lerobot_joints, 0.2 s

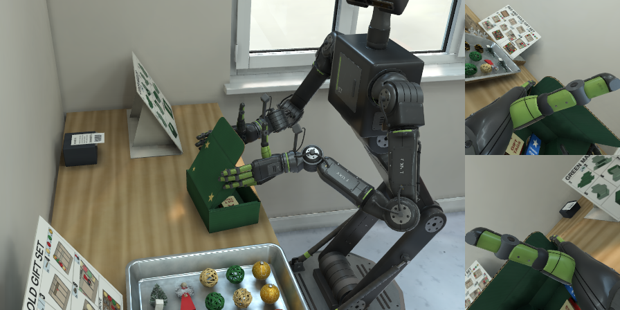R joints 24 16 -54 115 -27 -60 143, 505 40 989, 59 79 -17, 78 -61 -12, 96, tips 122 2 32, 27 141 99, 8 143 112, -13 139 104, -26 63 112. L joints 7 39 -36 130 -23 -50 142, 479 119 987, 66 -73 -20, -73 -68 5, 96, tips 122 -1 32, 27 -141 99, 9 -144 111, -17 -141 102, -31 -108 99. Torso joints 441. Base. Camera 802 1416 1791, -20 -84 -51, -98 22 2
{"right_j1.pos": 23.7, "right_j2.pos": 16.5, "right_j3.pos": -54.3, "right_j4.pos": 115.5, "right_j5.pos": -27.2, "right_j6.pos": -59.6, "right_j7.pos": 142.6, "right_grip.pos": 100, "right_thumb_x.pos": 122.2, "right_thumb_y.pos": 1.6, "right_thumb_z.pos": 32.0, "right_index_x.pos": 26.6, "right_index_y.pos": 141.2, "right_index_z.pos": 98.7, "right_middle_x.pos": 8.1, "right_middle_y.pos": 142.7, "right_middle_z.pos": 112.2, "right_ring_x.pos": -13.0, "right_ring_y.pos": 139.2, "right_ring_z.pos": 104.0, "right_little_x.pos": -26.0, "right_little_y.pos": 62.7, "right_little_z.pos": 112.2, "left_j1.pos": 6.8, "left_j2.pos": 38.5, "left_j3.pos": -36.4, "left_j4.pos": 129.9, "left_j5.pos": -22.9, "left_j6.pos": -50.0, "left_j7.pos": 142.3, "left_grip.pos": 100, "left_thumb_x.pos": 122.0, "left_thumb_y.pos": -0.8, "left_thumb_z.pos": 31.8, "left_index_x.pos": 27.1, "left_index_y.pos": -141.3, "left_index_z.pos": 99.4, "left_middle_x.pos": 8.7, "left_middle_y.pos": -144.1, "left_middle_z.pos": 110.6, "left_ring_x.pos": -16.7, "left_ring_y.pos": -141.2, "left_ring_z.pos": 101.9, "left_little_x.pos": -30.5, "left_little_y.pos": -108.5, "left_little_z.pos": 99.4, "t1.pos": 440.8, "forward.pos": 0.0, "left.pos": 0.0, "turn_left.pos": 0.0}

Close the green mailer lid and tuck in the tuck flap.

{"right_j1.pos": 23.8, "right_j2.pos": 16.5, "right_j3.pos": -54.5, "right_j4.pos": 115.3, "right_j5.pos": -26.7, "right_j6.pos": -58.5, "right_j7.pos": 142.8, "right_grip.pos": 100, "right_thumb_x.pos": 121.7, "right_thumb_y.pos": 0.4, "right_thumb_z.pos": 30.8, "right_index_x.pos": 26.7, "right_index_y.pos": 141.2, "right_index_z.pos": 98.7, "right_middle_x.pos": 6.1, "right_middle_y.pos": 140.8, "right_middle_z.pos": 114.0, "right_ring_x.pos": -14.0, "right_ring_y.pos": 128.2, "right_ring_z.pos": 112.0, "right_little_x.pos": -24.0, "right_little_y.pos": 64.1, "right_little_z.pos": 112.3, "left_j1.pos": 7.0, "left_j2.pos": 38.6, "left_j3.pos": -36.6, "left_j4.pos": 129.6, "left_j5.pos": -22.2, "left_j6.pos": -48.9, "left_j7.pos": 142.5, "left_grip.pos": 100, "left_thumb_x.pos": 122.0, "left_thumb_y.pos": -0.2, "left_thumb_z.pos": 31.5, "left_index_x.pos": 26.0, "left_index_y.pos": -140.3, "left_index_z.pos": 100.4, "left_middle_x.pos": 7.1, "left_middle_y.pos": -139.9, "left_middle_z.pos": 114.3, "left_ring_x.pos": -9.7, "left_ring_y.pos": -130.2, "left_ring_z.pos": 110.9, "left_little_x.pos": -30.6, "left_little_y.pos": -106.8, "left_little_z.pos": 100.4, "t1.pos": 440.8, "forward.pos": 0.0, "left.pos": 0.0, "turn_left.pos": 0.0}
